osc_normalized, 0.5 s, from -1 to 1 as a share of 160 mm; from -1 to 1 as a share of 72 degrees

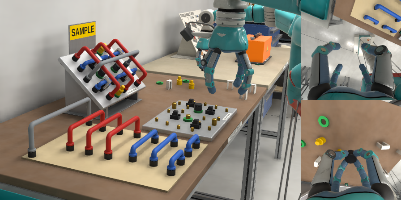R 335 -715 92, 0 0 -100, -59 81 0, 22, tips 0 -17 122, 17 0 123, 0 18 122, -18 0 122. L 398 299 255, 0 -1 -100, 71 -71 0, 70, tips 0 42 123, 41 0 123, 0 -41 123, -41 0 123. Base. Camera 543 1217 477, 1 -96 -27, -100 -2 3

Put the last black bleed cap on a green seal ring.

[0.116, 0.571, 0.001, -0.004, -0.001, 0.259, 0.89, 0.000, 0.000, 0.000, 0.000, 0.000, 0.000, 0.000, 0.000, 0.000, 0.000, 0.000, 0.000, 0.000, 0.000, 0.000, 0.000, 0.000, 0.000, -0.11, 0.000, 0.000, 0.000, 0.000, 0.000, 0.000, 0.000, 0.000, 0.000, 0.000, 0.000, 0.000, 0.000, 0.000, 0.000]
